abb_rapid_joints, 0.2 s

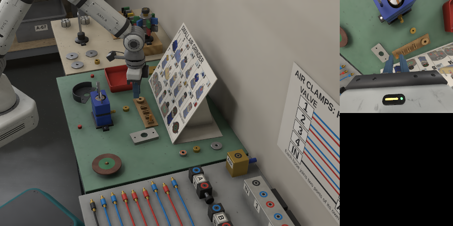R joints 47 28 106 1 46 6, 415 -375 145, 1 0 -100, 80 60 1, 17. Torso joints 544. Base. Camera -528 -1378 1128, 59 52 -62, 67 -74 1
MoveAbsJ [46.7,28.3,105.6,0.6,45.9,6.0], vmax, fine, tool0;
g_MoveTo 16.9;
Set_torso [544.0];
Set_base [0.0,0.0,0.0];

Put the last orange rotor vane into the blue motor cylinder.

MoveAbsJ [46.8,34.5,100.0,0.1,45.4,-10.0], vmax, fine, tool0;
Set_base [0.2,0.0,0.0];
